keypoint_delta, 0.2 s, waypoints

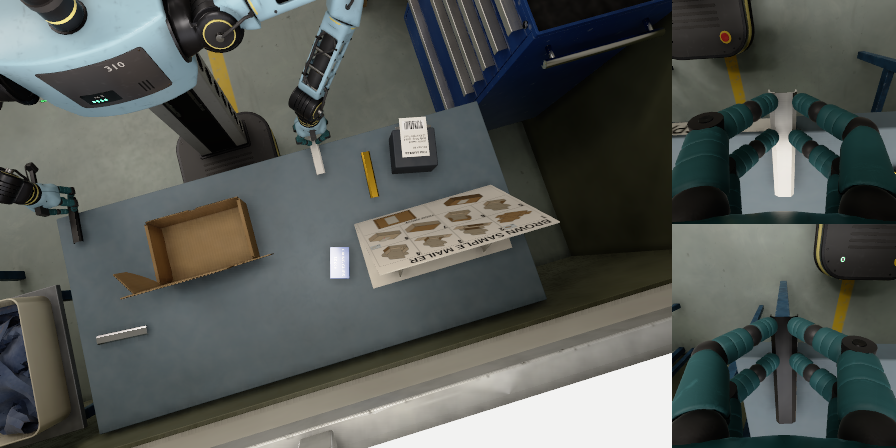R -774 1091 197, 0 100 -1, 95 0 31, 7, tips 18 -13 130, 19 11 129, -19 13 130, -19 -12 130. L -69 1091 400, 0 100 -1, 98 0 21, 11, tips 19 14 130, 19 -13 129, -19 -12 129, -19 12 129. Base. Camera 1110, 0 99 13, 100 0 0

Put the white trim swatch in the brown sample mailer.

R499498498506500501498500499t500502500i500498500m500497499r500503499 L500498500496500499504500501t500500500i500502500m500502499r500498499 B500500500
